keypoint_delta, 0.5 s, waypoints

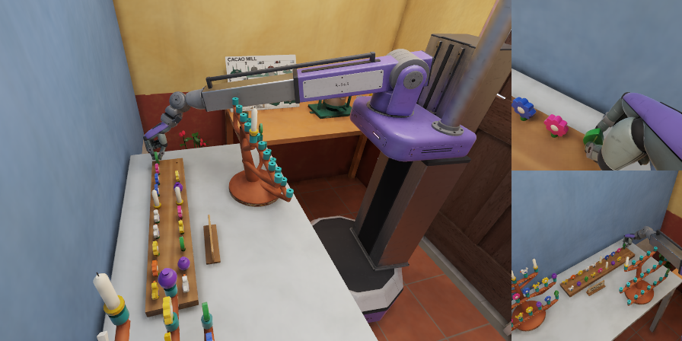R -362 604 883, 5 95 -31, -96 -3 -26, 0, tips 15 38 122, 16 58 122, 7 33 76, -8 28 67, -16 30 59. Base. Camera 1468, 2 60 80, 100 -4 0

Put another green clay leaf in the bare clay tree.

R527447515505500500496499498t501514495i501491497m500500494r499500496l500501499 B500500500
